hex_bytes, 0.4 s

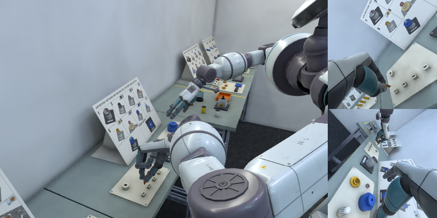R 90 565 1130, -42 90 9, -56 -17 -81, 119, tips 21 -14 152, 30 130 154, 6 130 154. L -56 595 670, -29 90 -33, 92 16 -37, 0, tips 21 -49 153, 25 -68 155, 9 -54 80. Camera 684, 1 44 90, 100 -2 0

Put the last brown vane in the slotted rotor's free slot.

8007FF8008008008000008008008008008008008008008009E778954F9309B3C79FFF8008008008008008008007F37EF
